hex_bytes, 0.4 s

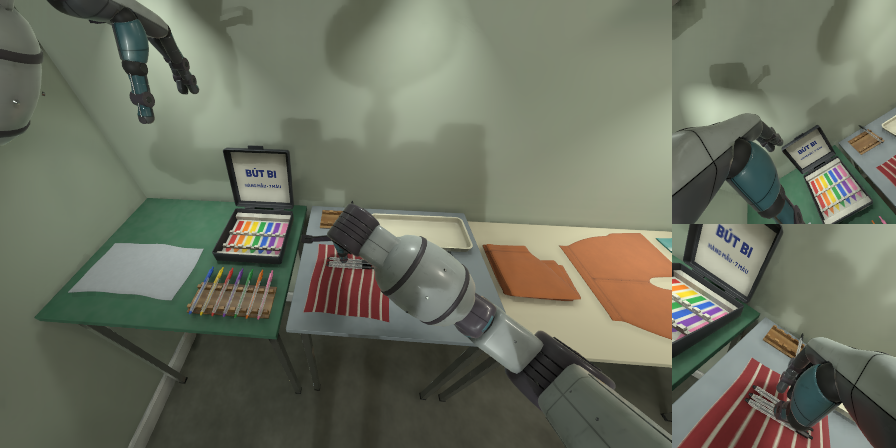R 24 589 463, 0 100 0, 8 0 100, 14, tips 21 41 153, 30 75 155, 6 75 155. L -303 160 483, 0 100 0, -7 0 -100, 119, tips 21 14 152, 30 -130 154, 6 -130 154. Base. Camera 643, 0 71 70, 100 0 0

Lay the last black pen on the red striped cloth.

7ED8AF75E8527C9520E15800800800800800800800800800800800800800800800000800800800800800800800800800800800800
